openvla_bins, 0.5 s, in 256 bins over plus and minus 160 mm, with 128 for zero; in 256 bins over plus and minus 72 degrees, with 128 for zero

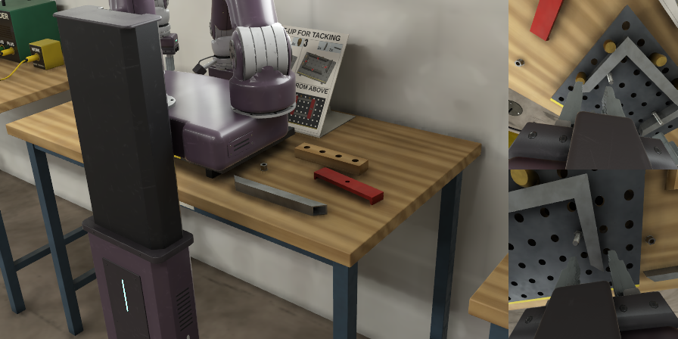R -65 -158 1744, 5 90 43, 77 24 -59, 46. L -262 -269 1892, 5 90 44, 98 3 -18, 33. Base. Camera 1603, -5 -90 -44

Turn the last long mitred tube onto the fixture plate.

127 128 127 128 128 128 124 127 128 127 128 128 128 89 89 186 128
